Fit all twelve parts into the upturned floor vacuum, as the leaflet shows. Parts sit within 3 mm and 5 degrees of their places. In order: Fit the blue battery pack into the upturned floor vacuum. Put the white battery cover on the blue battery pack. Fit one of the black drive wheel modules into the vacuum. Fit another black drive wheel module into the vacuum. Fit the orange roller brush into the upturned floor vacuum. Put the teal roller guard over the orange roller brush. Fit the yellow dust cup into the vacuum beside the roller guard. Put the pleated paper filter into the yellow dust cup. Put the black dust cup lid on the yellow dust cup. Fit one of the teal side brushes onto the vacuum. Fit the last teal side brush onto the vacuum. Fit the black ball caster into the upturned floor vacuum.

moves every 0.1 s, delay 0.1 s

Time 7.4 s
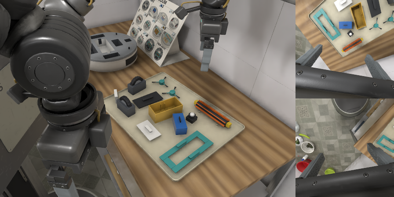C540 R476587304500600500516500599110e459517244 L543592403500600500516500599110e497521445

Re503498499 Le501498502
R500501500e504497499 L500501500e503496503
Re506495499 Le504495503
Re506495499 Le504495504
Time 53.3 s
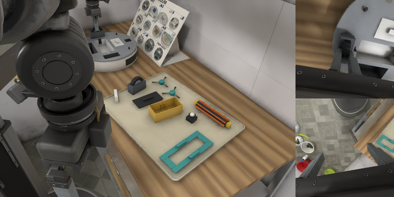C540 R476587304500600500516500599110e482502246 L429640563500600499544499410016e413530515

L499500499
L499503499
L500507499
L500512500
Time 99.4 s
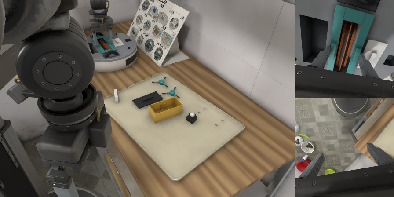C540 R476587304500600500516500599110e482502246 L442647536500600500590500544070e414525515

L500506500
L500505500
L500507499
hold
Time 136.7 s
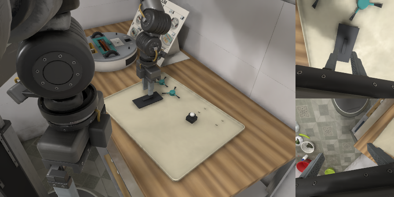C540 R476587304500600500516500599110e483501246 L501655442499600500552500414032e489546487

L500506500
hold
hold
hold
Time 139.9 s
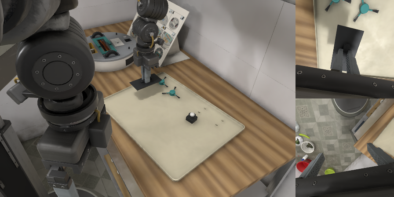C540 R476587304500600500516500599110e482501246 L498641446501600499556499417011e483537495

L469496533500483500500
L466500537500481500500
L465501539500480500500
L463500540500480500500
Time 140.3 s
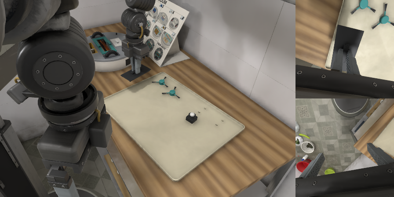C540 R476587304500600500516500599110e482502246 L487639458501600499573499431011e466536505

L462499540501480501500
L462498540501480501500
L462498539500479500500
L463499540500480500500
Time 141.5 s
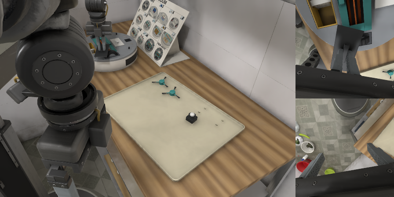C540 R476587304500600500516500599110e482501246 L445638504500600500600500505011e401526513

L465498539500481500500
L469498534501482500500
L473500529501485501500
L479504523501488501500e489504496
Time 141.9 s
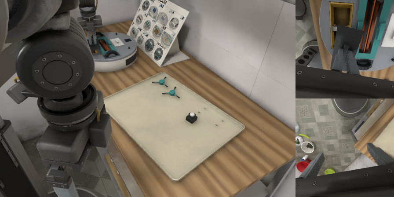C540 R476587304500600500516500599110e482501246 L432638519500600500595500530011e390523509

L485509518500491500500
L491515512500494500500
L495518507500496500500
L498516503
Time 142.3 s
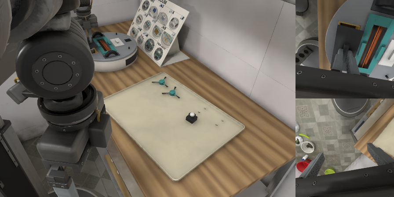C540 R476587304500600500516500599110e483501246 L425641526500600500590500543011e387526508

L499511501
hold
L500501499
hold
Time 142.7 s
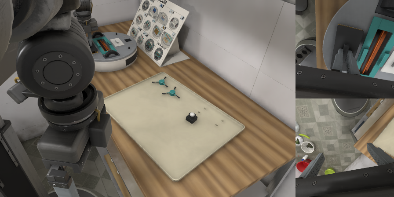C540 R476587304500600500516500599110e483501246 L424646527500600500590500544011e389529509

hold
L500500500
hold
L499500501
hold
L499501500
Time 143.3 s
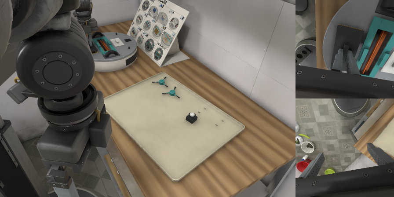C540 R476587304500600500516500599110e483501246 L424646527500600500590500544011e389529509

L500502500
L500503500
L500504500
L500504500
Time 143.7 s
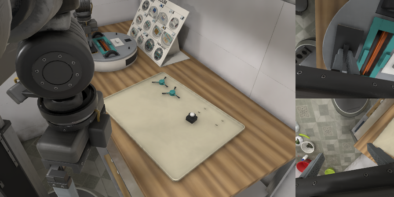C540 R476587304500600500516500599110e483501246 L424647527500600500590500544011e389530509

L500505500
L500505500
L500505500
L500505500
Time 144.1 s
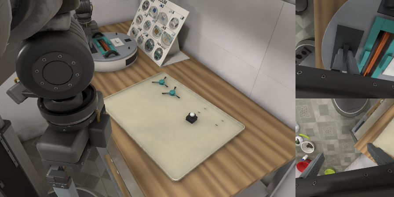C540 R476587304500600500516500599110e483501246 L424649527500600500590500544011e390531509

L500506500
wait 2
L500504500
L500501500
L500499500
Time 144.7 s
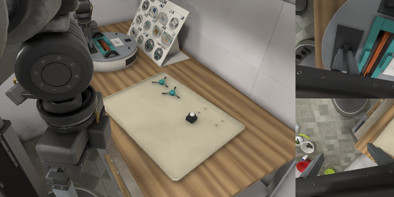C540 R476587304500600500516500599110e483501246 L424649527500600501590500544011e390531509

L500497500
hold
hold
hold
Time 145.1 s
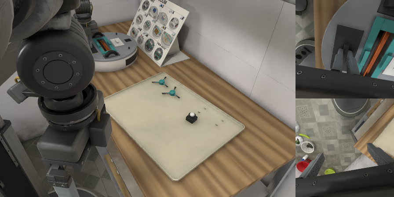C540 R476587304500600500516500599110e483501246 L424648527500600500590500544011e389531509

hold
hold
L500502500
L499504500
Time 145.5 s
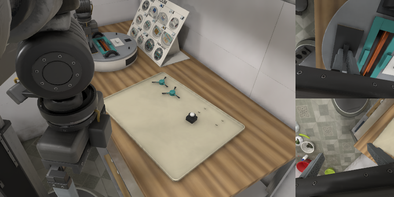C540 R476587304500600500516500599110e483501246 L424648527500600500590500544011e390530509

L500506499
L500507499
L500509499
L500512499
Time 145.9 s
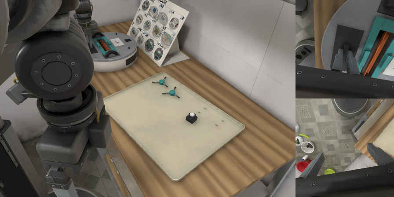C540 R476587304500600500516500599110e483501246 L424649527500600500590500544011e390531509

hold
hold
hold
L499508500
L499504500
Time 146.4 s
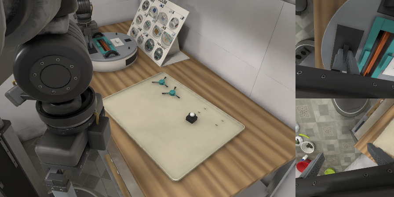C540 R476587303500600501516499599110e483501246 L424649527500600501590500544011e390531509

L499500500
L499498500
L499497500
hold
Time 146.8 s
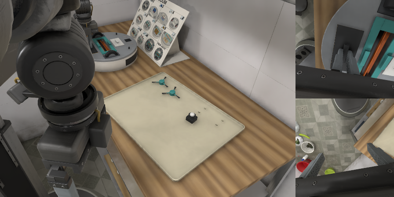C540 R476587304500600500516500599110e483501246 L424649527500600500590500544011e390530509

hold
hold
hold
L500502500
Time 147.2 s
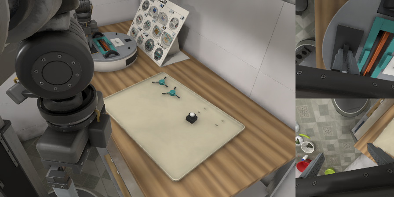C540 R476587304500600500516500599110e483501246 L424648527500600500590500544011e390530509

L500504500
L500506500
L500506500
hold
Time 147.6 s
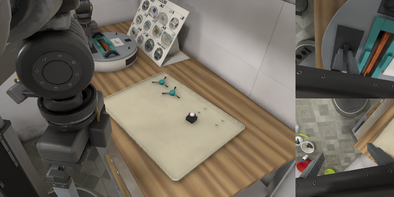C540 R476587304500600500516500599110e483501246 L424649527500600500590500544011e390531509

hold
L500503500
L500501500
L500500500
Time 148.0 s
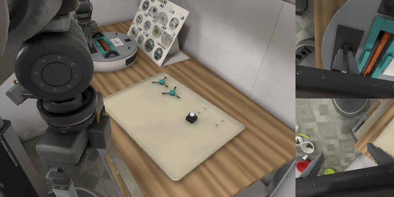C540 R476587304500600500516500599110e483501246 L424649527500600500590500544011e390531509

hold
hold
L500500500500500500531
hold
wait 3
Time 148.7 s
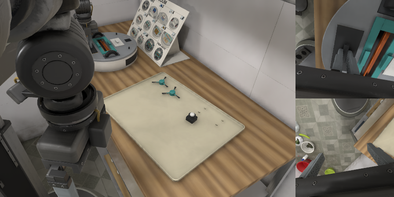C540 R476587304500600500516500599110e483501246 L424649527500600500590500544011e390530509

hold
hold
hold
hold
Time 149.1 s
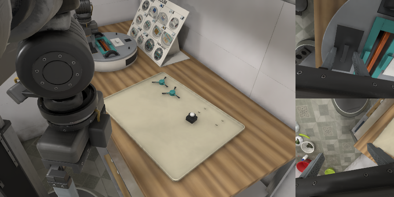C540 R476587304500600500516500599110e483501246 L424649527500600500590500544042e390530509

hold
L500496500
L500491500
L500483499e493490497
L501477498
L507476495
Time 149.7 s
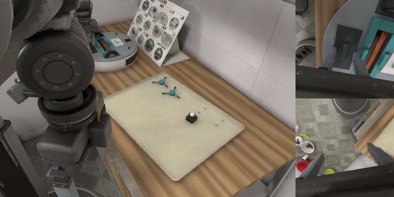C540 R476587304500600500516500599110e483501246 L424647527500600500590500544042e389528509

L513481492
L523487486
L530494482500499500500
L540499476e523508508
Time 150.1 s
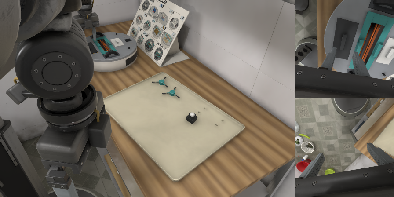C540 R476587304500600500516500599110e484501247 L429638525500600501590500544042e389524509

Re496501499 L546501472499498500500
L550503469499498500500e538512511
L551505468500498500500
L551502468500498500500
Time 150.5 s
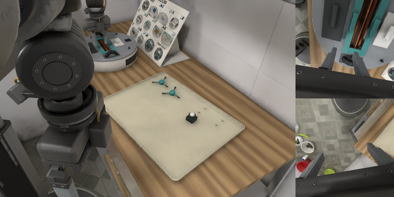C540 R476587304500600500516500599110e483501246 L445638514500600500589500546042e399528512

L552502467e552508508
L552501467500498500500
L552501468
L551501468500498500500
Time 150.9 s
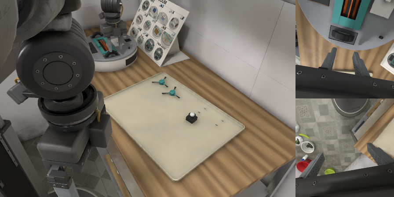C540 R476587304500600500516500599110e483501246 L465639502500600500588500548042e419530515

L550502468
L550503467499498500500
L550503468
L549503469500498500500
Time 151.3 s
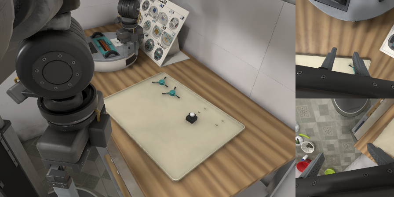C540 R476587304500600500516500599110e483501246 L484640490500600500586500550042e444531513

L549502470500498499500
L547503471
L544505473500499500500
L538510477500499500500
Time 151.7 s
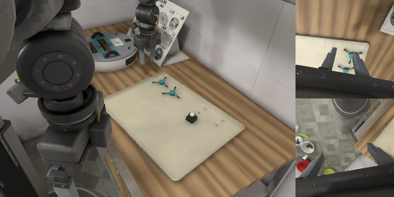C540 R476587304500600500516500599110e483501246 L503641478500600500585500553042e465532506

L531516483
L521526491
L515531497
L509532501
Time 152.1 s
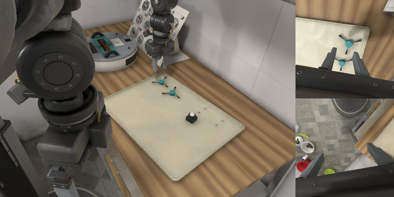C540 R476587304500600500516500599110e483501246 L515647471500600500585500553042e478536498

L507527503
L504519502
L503512501
L501505500
